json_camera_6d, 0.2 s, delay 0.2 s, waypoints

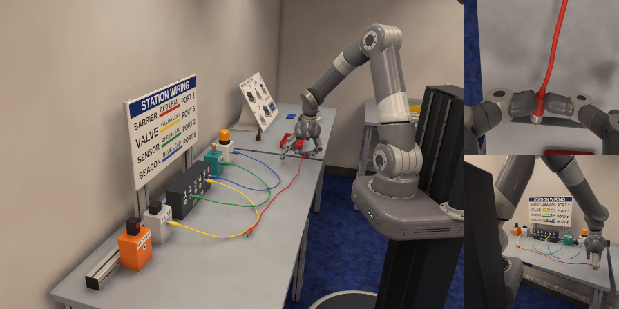R 329 4 1670, -2 87 49, -98 -12 18, 6, tips 0 -17 157, 30 94 176, 0 12 159, -30 94 176. Base. Camera 699, 1 -92 -39
{"arm": {"position": [0.329, 0.004, 1.670], "rotation": [-0.214, 0.473, -0.855, -0.977, -0.123, 0.177], "gripper": 0.006, "thumb": [0.000, -0.017, 0.157], "index": [0.030, 0.094, 0.176], "middle": [0.000, 0.012, 0.159], "ring": [-0.030, 0.094, 0.176]}, "base": [0.000, 0.000, 0.000]}

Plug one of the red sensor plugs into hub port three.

{"arm": {"position": [0.329, -0.014, 1.662], "rotation": [-0.212, 0.474, -0.855, -0.977, -0.123, 0.174], "gripper": 0.000, "thumb": [0.000, -0.003, 0.149], "index": [0.030, 0.094, 0.176], "middle": [0.000, -0.010, 0.145], "ring": [-0.030, 0.094, 0.176]}, "base": [0.000, 0.000, -0.001]}
